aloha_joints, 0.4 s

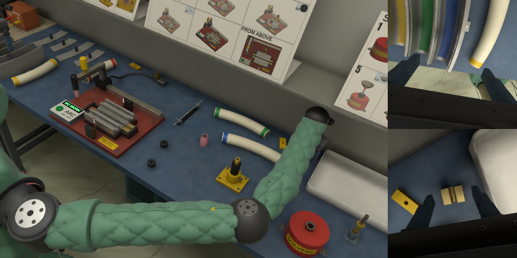R joints 104 57 -104 64 -86 77 16, 949 -666 46, 25 -4 -97, -16 -99 0, 66. L joints -54 86 81 114 99 -116 22, 507 651 167, 0 0 -100, 0 -100 0, 110. Torso joints 472. Camera -112 -808 992, 62 40 -68, 60 -79 8
[-0.941, 1.499, 1.419, 1.988, 1.733, -2.018, 0.385, 1.00, 1.822, 0.992, -1.816, 1.116, -1.504, 1.342, 0.277, 0.60, 0.472]

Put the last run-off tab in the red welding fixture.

[-0.942, 1.498, 1.419, 1.988, 1.732, -2.017, 0.385, 1.00, 1.804, 1.004, -1.839, 1.144, -1.503, 1.301, 0.293, 0.60, 0.473]
